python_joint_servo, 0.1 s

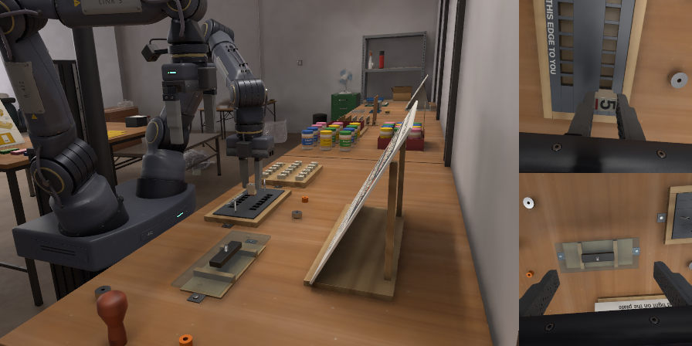R joints -8 11 8 86 -21 90 17, 422 -217 255, 0 0 -100, 0 100 0, 110. L joints -22 35 12 97 -27 63 -43, 428 22 85, 0 1 -100, 100 -2 0, 24. Torso joints 415. Base. Camera 798 -829 361, -37 89 -26, 93 37 -4
right.servo_j([-0.142, 0.186, 0.137, 1.493, -0.362, 1.565, 0.299])
right.gripper.move(0.110)
left.servo_j([-0.378, 0.615, 0.218, 1.687, -0.476, 1.104, -0.748])
left.gripper.move(0.024)
torso.move(0.415)
base.move(0.000, 0.000, 0.000)

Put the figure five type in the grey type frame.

right.servo_j([-0.141, 0.185, 0.136, 1.493, -0.361, 1.565, 0.297])
left.servo_j([-0.378, 0.630, 0.214, 1.695, -0.483, 1.076, -0.740])
left.gripper.move(0.013)
base.move(0.000, 0.000, -0.001)
